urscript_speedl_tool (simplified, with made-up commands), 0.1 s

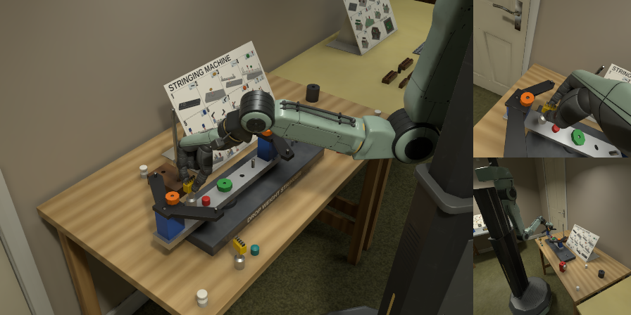R -104 713 866, -19 97 -17, -76 -3 65, 0, tips 20 43 148, 22 69 150, 8 54 76, -14 52 67. Base. Camera 895, 0 59 81, 100 -1 0

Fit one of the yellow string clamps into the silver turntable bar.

speedl(in_tool([-0.004, -0.001, 0.018, 0.00, 0.00, 0.00]), a=5)
rq_move(255)
set_thumb([0.000, 0.000, 0.000])
set_index([0.000, 0.000, 0.000])
set_middle([0.000, 0.000, 0.000])
set_ring([0.000, 0.000, 0.000])
set_base([0.000, 0.000, 0.00])
